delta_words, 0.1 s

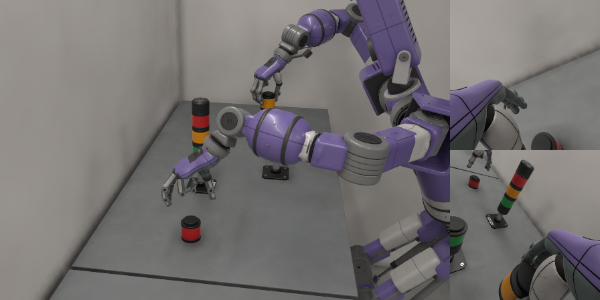R 148 525 1498, 1 100 0, -90 0 -43, 42, tips 15 16 124, 25 72 126, 5 72 125, -10 42 56. L -76 602 991, 0 100 0, 98 0 21, 92, tips 15 6 125, 24 -100 126, 6 -101 125, -10 -40 66. Base. Camera 718, 1 43 90, 100 -1 0

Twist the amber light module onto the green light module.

R left 1 close 15t504542486i497477493m501480493r500500501 L left 9 down 1 away 32 cw 2 open 1t500499500r500500500 B498509514
